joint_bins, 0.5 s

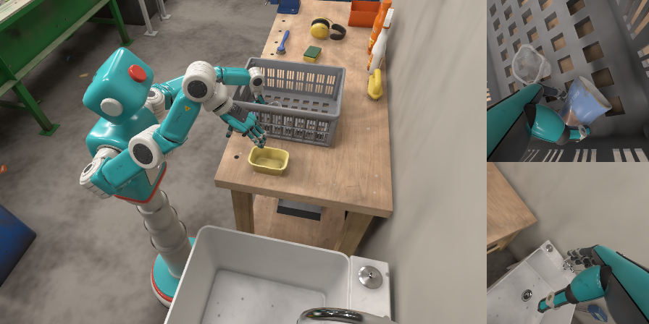R joints 125 -5 -21 30 23 -112 16, 411 -65 1308, 0 0 -100, 100 0 0, 63, tips 10 -8 81, 14 69 82, 3 70 83, -8 70 80, -19 69 68. L joints 80 66 -93 40 99 -74 5, 301 436 921, -49 -31 -82, -69 -43 58, 44, tips 10 -5 82, 15 -61 85, 5 -58 83, -7 -28 37, -14 -27 34. Torso joints 405. Camera 548 -521 1802, -20 61 -77, 97 25 -5

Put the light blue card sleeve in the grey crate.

96 143 84 206 185 113 174 140 128 142 129 128 113 129 128 112 128 128 112 128 128 116 131 130 130 128 131 127 126 130 199 127 146 130 128 126 128 128 115 130 128 128 128 128 128 128 128
